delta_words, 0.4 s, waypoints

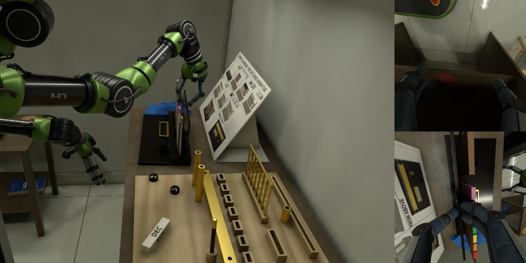R 0 472 1077, -16 99 -3, -98 -16 -9, 5, tips 0 -12 145, 12 10 147, -12 10 146. L -300 742 1023, 47 88 6, -14 1 99, 126, tips 0 72 146, 12 -71 147, -12 -71 147. Base. Camera 1423, 4 48 88, 100 -7 0

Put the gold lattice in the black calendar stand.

R up 5 tipaway 0 open 8t500496500i500503500m500504500 L right 0 close 1t500500500i500501500m500500501 B500500500
